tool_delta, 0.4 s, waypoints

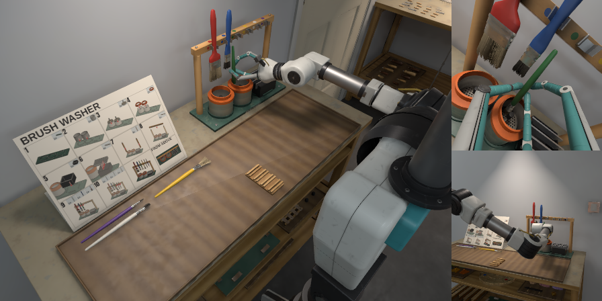R 44 700 1116, -71 34 61, 62 -11 78, 16, tips 0 -16 199, 11 7 198, -12 8 199. Base. Camera 851, 1 72 70, 100 -2 0

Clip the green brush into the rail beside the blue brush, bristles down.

R496524494496499506485t500503499i498499500m501497500 B500500500
